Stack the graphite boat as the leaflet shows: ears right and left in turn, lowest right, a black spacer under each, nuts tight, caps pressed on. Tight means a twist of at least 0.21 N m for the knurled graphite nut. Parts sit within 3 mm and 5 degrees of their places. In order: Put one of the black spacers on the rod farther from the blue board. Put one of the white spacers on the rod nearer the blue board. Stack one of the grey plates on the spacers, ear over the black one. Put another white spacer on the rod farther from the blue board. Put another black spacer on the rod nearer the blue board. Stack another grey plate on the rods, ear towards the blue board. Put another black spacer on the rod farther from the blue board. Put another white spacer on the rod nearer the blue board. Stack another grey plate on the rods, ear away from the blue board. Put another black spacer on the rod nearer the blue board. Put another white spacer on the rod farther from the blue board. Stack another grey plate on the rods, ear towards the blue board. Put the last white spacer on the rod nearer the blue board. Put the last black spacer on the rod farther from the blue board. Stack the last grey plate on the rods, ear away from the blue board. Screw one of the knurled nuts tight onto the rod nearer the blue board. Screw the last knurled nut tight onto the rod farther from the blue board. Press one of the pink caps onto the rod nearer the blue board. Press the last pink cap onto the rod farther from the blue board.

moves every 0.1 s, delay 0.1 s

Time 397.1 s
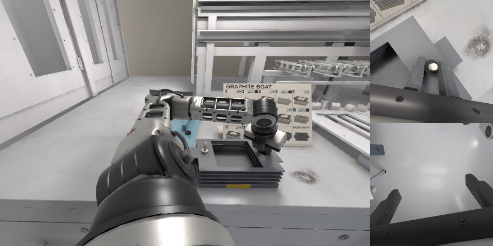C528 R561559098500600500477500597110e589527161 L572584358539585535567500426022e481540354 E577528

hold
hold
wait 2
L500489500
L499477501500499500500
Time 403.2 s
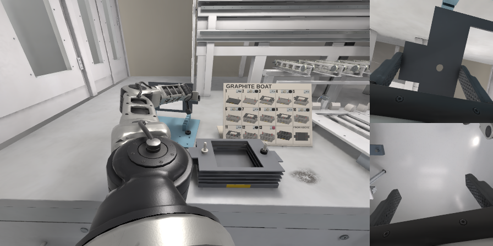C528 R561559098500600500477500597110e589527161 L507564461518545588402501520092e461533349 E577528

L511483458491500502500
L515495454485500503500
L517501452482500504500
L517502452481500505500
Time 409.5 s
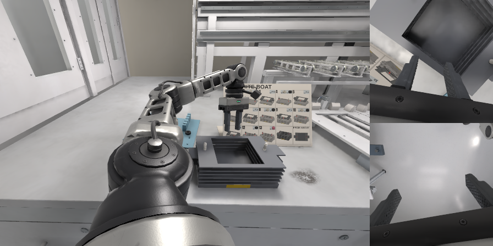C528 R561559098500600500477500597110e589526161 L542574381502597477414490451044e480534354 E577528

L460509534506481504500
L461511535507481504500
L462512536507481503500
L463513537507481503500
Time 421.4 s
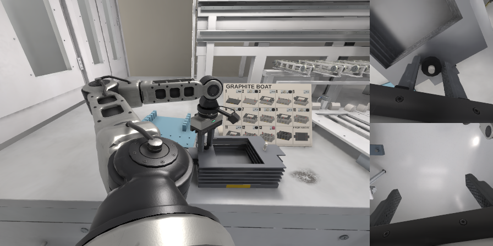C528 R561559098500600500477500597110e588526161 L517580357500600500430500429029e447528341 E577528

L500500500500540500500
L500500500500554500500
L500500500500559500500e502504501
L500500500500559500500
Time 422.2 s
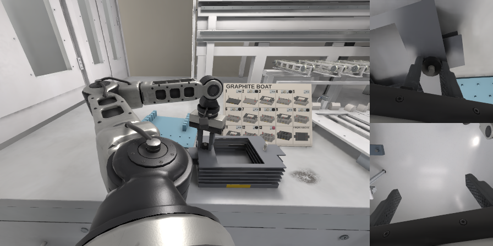C528 R561559098500600500477500597110e589526161 L517580357500600500418500557029e447529341 E577528

L501500500500560500500
L501500500500559500500e501504501
L501500500500559500500
L501500500500560500500
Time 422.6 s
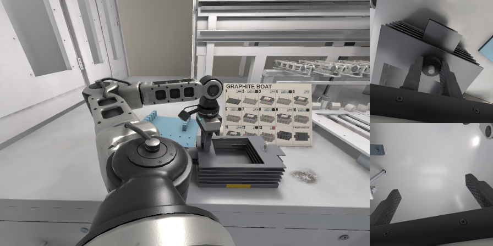C528 R561559098500600500477500597110e589526161 L517580357500600500492500600029e447530342 E577528

L501500500500560500500
L501500500500560500500e499502500
L501500500500559500500
L501500500500559500500
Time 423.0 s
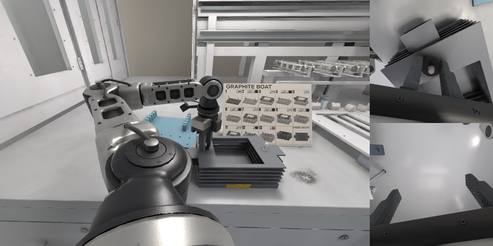C528 R561559098500600500477500597110e589526161 L517580357500600500573500569029e447531342 E577528

L501500500500560500500e499502500
L501500500500560500500
L501500500500560500500
L501500500500557500500e501503501
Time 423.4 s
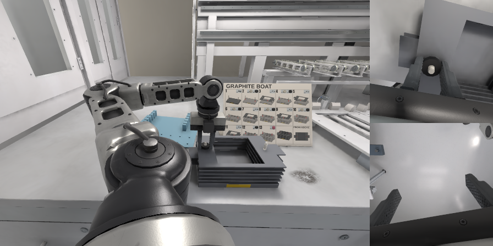C528 R561559098500600500477500597110e589526161 L517580357500600500599500487029e447531342 E577528

L500500500500547500500
L500500500500534500500
L500500500500519500500
hold
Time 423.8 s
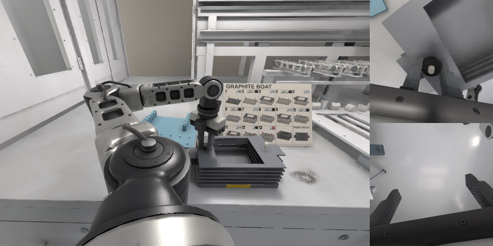C528 R561559098500600500477500597110e588526161 L517580357500600500568500426029e447532342 E577528

hold
hold
L500500500500487500515
L500500500500473500511
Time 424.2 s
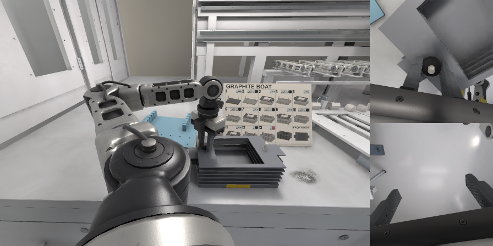C528 R561559098500600500477500597110e589526161 L517580357500600500565500424030e447532342 E577528

L500500500500458500500e499502500
L500500500500447500500
L500500500500442500500
L500500500500441500500
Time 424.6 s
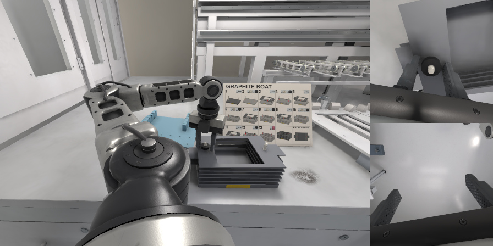C528 R561559098500600500477500597110e589526161 L517580358500600500595500470040e447532342 E577528

L500500500500440500500e500499500
L500500500500440500500
L501500500500440500500e501501501
L500500500500441500500
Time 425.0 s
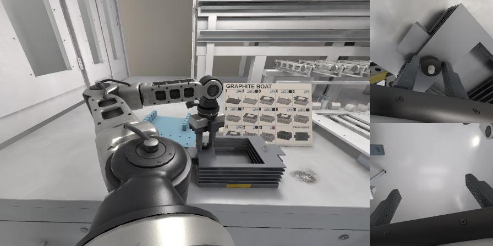C528 R561559098500600500477500597110e588526161 L517580357500600500584500555040e447530341 E577528

L500500500500441500500
L500500500500440500500e500499500
L500500500500440500500
L500500500500441500500
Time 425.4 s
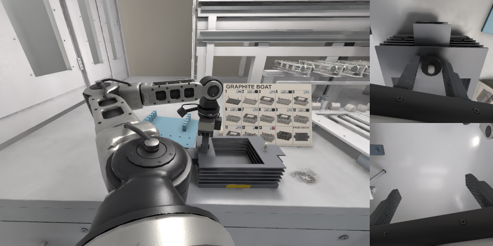C528 R561559098500600500477500597110e588526161 L518580357500600500510500599040e447530342 E577528

L500500500500441500500e499501500
L500500500500440500500
L500500500500440500500
L500500500500441500500
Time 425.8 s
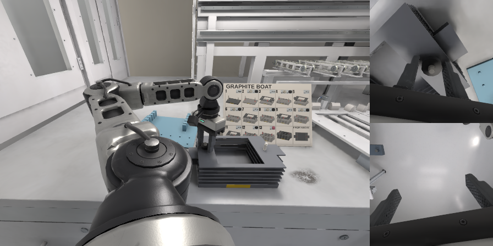C528 R561559098500600500477500597110e589526161 L518580357500600500429500571040e447530342 E577528

L500500500500441500500e500499500
L500500500500440500500
L500500500500440499500e499500499
L500500500500442500500
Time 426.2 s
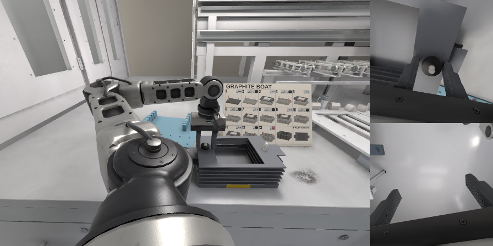C528 R561559098500600500477500597110e588526161 L518580357499600500402499478040e447529341 E577528

L500500500500453500500
L500500500500468500460
L500500500500494500500e499503500
L501500500500519500500
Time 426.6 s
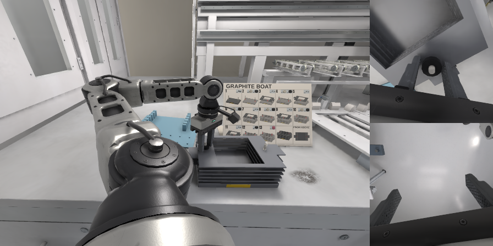C528 R561559098500600500477500597110e588526161 L517580357500600499430499428030e447528341 E577528

L500500500500541500500
L500500500500554499500
L500500500500559500500e499503500
L500500500500559500500
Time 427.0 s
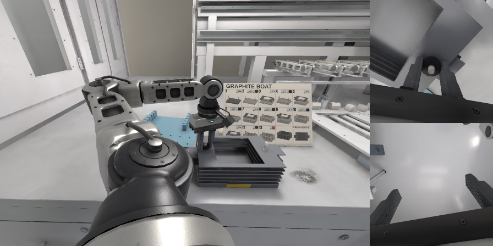C528 R561559098500600500477500597110e588526161 L517580357500600500404500472029e447528341 E577528

L501500500500559500500
L501500500500560500500e499501500
L500500500500560500500
L500500500500560500500e499504500
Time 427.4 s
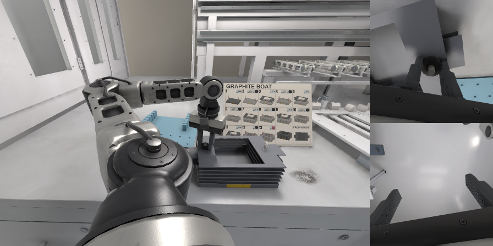C528 R561559098500600500477500597110e589526161 L517580357500600500418500557029e447529342 E577528

L500500500500560500500
L501500500500560500500
L501500500500559500500e499502500
L501500500500559500500
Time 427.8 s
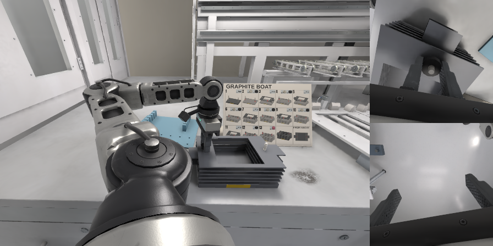C528 R561559098500600500477500597110e589526161 L517581357500600500492500600029e447530342 E577528

L501500500500560500500
L501500500500560500500e499502500
L500500500500560500500
L501500500500559500500
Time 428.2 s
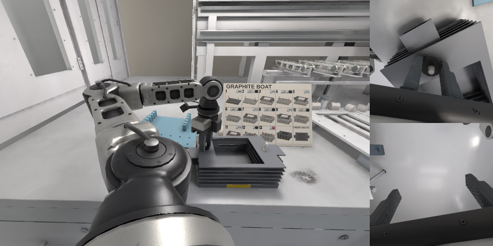C528 R561559098500600500477500597110e589526161 L517581357500600500572500569029e447531342 E577528

L501500500500559500500e501504501
L501500500500560500500
L500500500500560500500
L500500500500558500500
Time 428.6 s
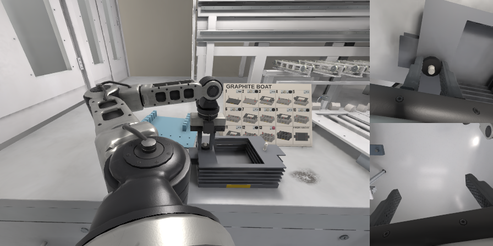C528 R561559098500600500477500597110e589526161 L518581357500600500599500487029e447532342 E577528

L500500500500547500500
L501500500500534500500e501503501
L501500500500519500500
hold
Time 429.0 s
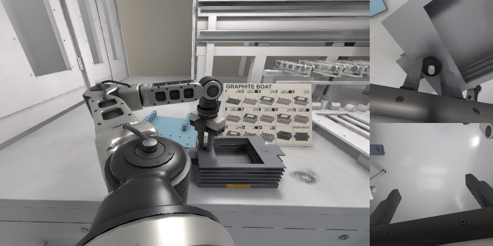C528 R561559098500600500477500597110e589526161 L518581357500600500565500424029e447532342 E577528

hold
hold
L500500500500487500514
L500500500500473500511
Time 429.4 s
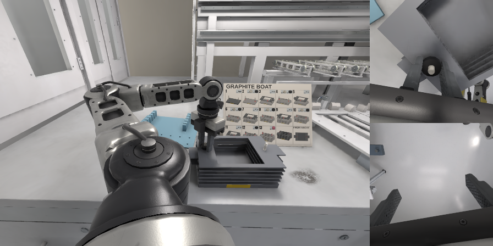C528 R561559098500600500477500597110e589526161 L518581357500600500564500424029e447532342 E577528

L500500500500458500500
L500500500500446500500e500500500
L500500500500441500500
L500500500500441500500
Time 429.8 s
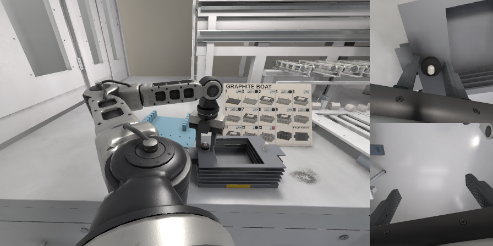C528 R561559098500600500477500597110e589526161 L517581357501600500595499470040e447531341 E577528

L500500500500441500500e502501501
L500500500500440500500
L500500500500440500500
L500500500500440500500
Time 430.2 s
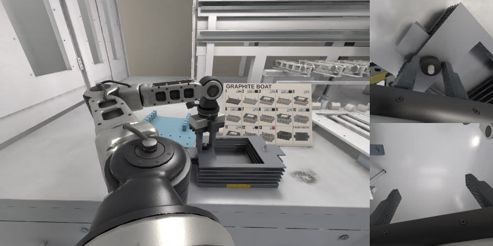C528 R561559098500600500477500597110e588526161 L518581357500600500577499564040e447531341 E577528

L500500500500441500500e502501501
L500500500500441500500
L500500500500440500500
L500500500499440500500
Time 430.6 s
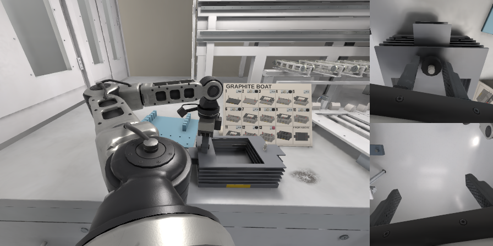C528 R561559098500600500477500597110e588526161 L518581358500600501510499599040e447531342 E577528

L500500500500440500500e499500500
L500500500500441500500
L500500500500441500500
L500500500500440500500e500500500
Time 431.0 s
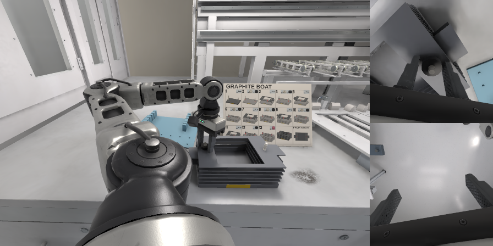C528 R561559098500600500477500597110e589526161 L518581357500600500429500571040e447530342 E577528

L500500500500440500500
L500500500500441500500
L500500500500441500500e500499500
L500500500500442500500
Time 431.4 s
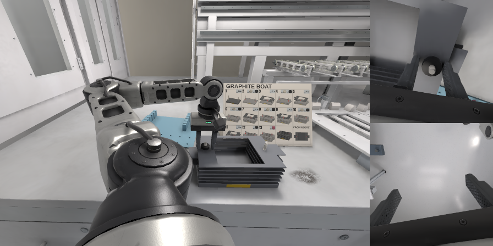C528 R561559098500600500477500597110e588526161 L518581357499600500401499489040e448529342 E577528

L500500500500452500500
L500500500500468500460
L500500500501494499500
L500500500501519499500e498503499
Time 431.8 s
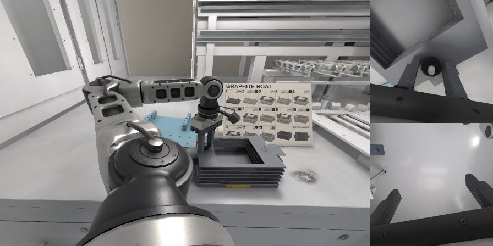C528 R561559098500600500477500597110e588526161 L517581357499600499430499428029e448528342 E577528

L500500500500541500500
L500500500500554500500
L500500500500558500500e499502500
L500500500500559500500
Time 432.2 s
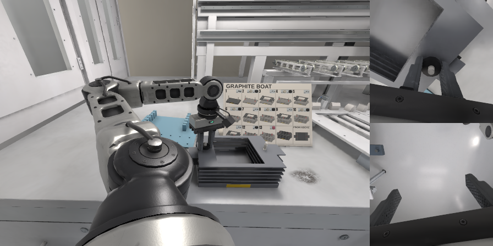C528 R561559098500600500477500597110e588526161 L517581357500600500404500472029e447528341 E577528

L500500500500560500500
L500500500500560500500e502504501
L501500500500560500500
L501500500500560500500
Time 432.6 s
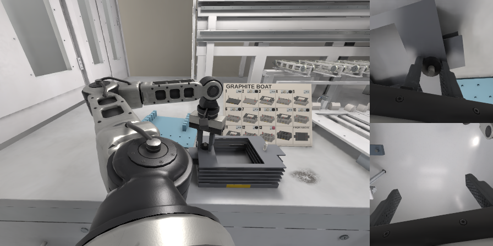C528 R561559098500600500477500597110e589526161 L517581357500600500424500565029e447530341 E577528

L501500500500559500500
L501500500500559500500e499501500
L501500500500560500500
L501500500500560500500e501504501
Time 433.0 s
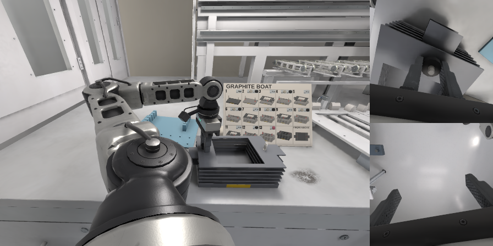C528 R561559098500600500477500597110e589526161 L517581357500600500491500600029e447530341 E577528

L501500500500560500500
L501500500500560500500
L501500500500560500500
L501500499500559500500e499502500
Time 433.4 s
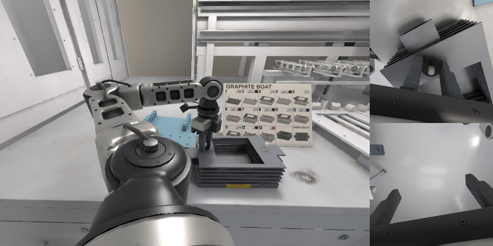C528 R561559098500600500477500597110e589526161 L517581358500600500579500561029e447530342 E577528

L501500499500559500500
L501500499500560500500e499503500
L501500499500560500500
L500500499500558500500
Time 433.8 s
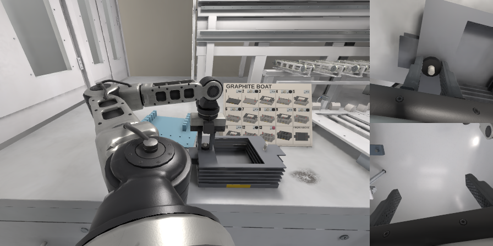C528 R561559098500600500477500597110e589526161 L517581358500600500599500488029e447531342 E577528

L500500499500547500500e499503500
L500500499500534500500
L500500499500519500500
hold
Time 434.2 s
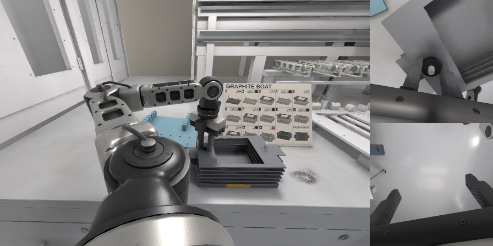C528 R561559098500600500477500597110e589526161 L518581358500600500565500424029e447532342 E577528

hold
L500500499499488500514
L500500499499473500511
L500500500500457500500
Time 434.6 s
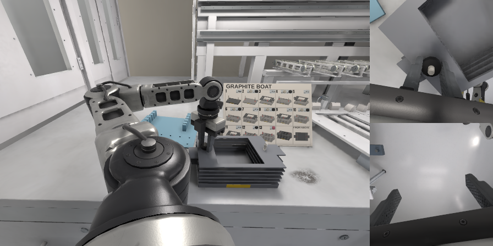C528 R561559098500600500477500597110e589526161 L518581357500600500568500427040e447532342 E577528

L500500501501446500500e500500500
L500500501500442500500
L500500500500441500500
L500499500500440500500e499501500
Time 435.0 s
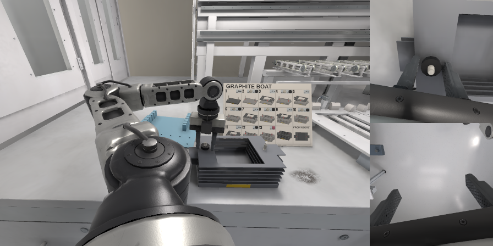C528 R561559098500600500477500597110e588526161 L518581357500600500600500492040e447531342 E577528

L500500500500440500500
L500500500500441500500
L500500500500441500500
L500500500500440500500e500500500
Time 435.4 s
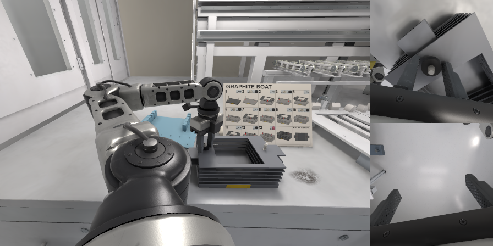C528 R561559098500600500477500597110e589526161 L517581357500600500569500572040e447531342 E577528

L500500500500440500500
L500500500500441500500
L500500500500441500500e500498500
L500500500500440500500
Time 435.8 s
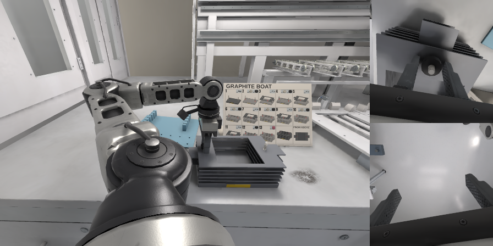C528 R561559098500600500477500597110e588526161 L518581357500600500487500599040e447530341 E577528

L500500500500440500500e502501501
L500500500500441500500
L500500500500441500500
L500500500500440500500e500499500
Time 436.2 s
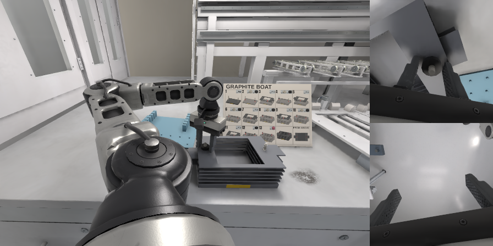C528 R561559098500600500477500597110e589526161 L518581357500600500415500553040e447530342 E577528

L500500500500440500500
L500500500500441500500
L500500500500443500500e500500500
L500500500500453500500
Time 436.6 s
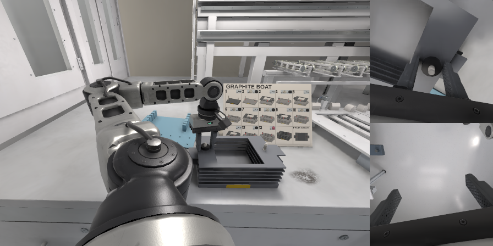C528 R561559098500600500477500597110e588526161 L517581357499600500405499467040e447529342 E577528

L500500500500468500460
L500500500500493500500
L500500500500519499500
L500500500500540499500
